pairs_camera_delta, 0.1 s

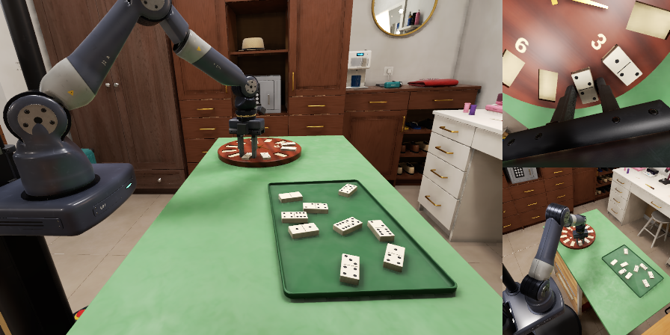R -11 -47 923, 4 94 35, 93 9 -35, 35. Base. Camera 316, -4 -93 -35

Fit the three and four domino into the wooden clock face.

position x=+0 y=-7 z=-4 rotation rx=+0.0 ry=+0.0 rz=-0.1 | base forward=+0 left=+0 turn_left=+0.0
